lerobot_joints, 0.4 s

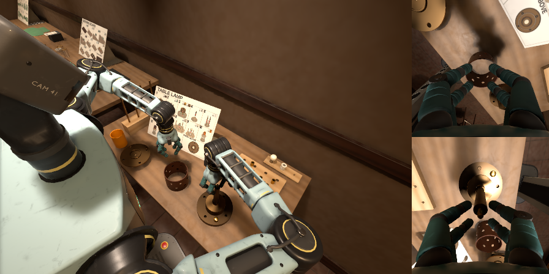R joints 75 21 -94 103 -107 84 75, 392 -11 185, 0 0 -100, -99 -15 0, 28, tips 19 -22 131, 19 22 131, -19 22 131, -19 -21 131. L joints 84 72 -107 133 -107 75 46, 336 241 190, 0 0 -100, 96 -30 0, 27, tips 19 22 131, 19 -21 131, -19 -21 131, -19 21 131. Torso joints 790. Base. Camera 132 -285 857, 42 55 -72, 81 -59 2
{"right_j1.pos": 74.5, "right_j2.pos": 21.0, "right_j3.pos": -94.0, "right_j4.pos": 102.9, "right_j5.pos": -106.6, "right_j6.pos": 84.0, "right_j7.pos": 74.8, "right_grip.pos": 25, "right_thumb_x.pos": 18.6, "right_thumb_y.pos": -22.0, "right_thumb_z.pos": 131.2, "right_index_x.pos": 18.6, "right_index_y.pos": 22.0, "right_index_z.pos": 131.2, "right_middle_x.pos": -18.6, "right_middle_y.pos": 21.7, "right_middle_z.pos": 130.9, "right_ring_x.pos": -18.6, "right_ring_y.pos": -21.2, "right_ring_z.pos": 130.7, "left_j1.pos": 84.0, "left_j2.pos": 72.2, "left_j3.pos": -106.9, "left_j4.pos": 133.0, "left_j5.pos": -107.3, "left_j6.pos": 74.8, "left_j7.pos": 46.2, "left_grip.pos": 24, "left_thumb_x.pos": 18.6, "left_thumb_y.pos": 21.6, "left_thumb_z.pos": 131.0, "left_index_x.pos": 18.6, "left_index_y.pos": -21.3, "left_index_z.pos": 131.1, "left_middle_x.pos": -18.6, "left_middle_y.pos": -21.1, "left_middle_z.pos": 131.0, "left_ring_x.pos": -18.6, "left_ring_y.pos": 21.0, "left_ring_z.pos": 130.9, "t1.pos": 790.3, "forward.pos": 0.0, "left.pos": 0.0, "turn_left.pos": 0.0}

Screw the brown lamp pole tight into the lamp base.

{"right_j1.pos": 76.0, "right_j2.pos": 21.8, "right_j3.pos": -96.0, "right_j4.pos": 104.8, "right_j5.pos": -105.9, "right_j6.pos": 82.7, "right_j7.pos": 51.2, "right_grip.pos": 25, "right_thumb_x.pos": 18.7, "right_thumb_y.pos": -21.9, "right_thumb_z.pos": 131.2, "right_index_x.pos": 18.6, "right_index_y.pos": 22.1, "right_index_z.pos": 131.2, "right_middle_x.pos": -18.6, "right_middle_y.pos": 21.4, "right_middle_z.pos": 131.0, "right_ring_x.pos": -18.6, "right_ring_y.pos": -21.6, "right_ring_z.pos": 130.7, "left_j1.pos": 84.0, "left_j2.pos": 72.2, "left_j3.pos": -106.9, "left_j4.pos": 133.0, "left_j5.pos": -107.3, "left_j6.pos": 74.8, "left_j7.pos": 46.2, "left_grip.pos": 24, "left_thumb_x.pos": 18.6, "left_thumb_y.pos": 21.6, "left_thumb_z.pos": 131.0, "left_index_x.pos": 18.6, "left_index_y.pos": -21.6, "left_index_z.pos": 131.2, "left_middle_x.pos": -18.6, "left_middle_y.pos": -21.2, "left_middle_z.pos": 130.9, "left_ring_x.pos": -18.6, "left_ring_y.pos": 21.2, "left_ring_z.pos": 130.8, "t1.pos": 790.2, "forward.pos": 0.1, "left.pos": 0.0, "turn_left.pos": 0.0}
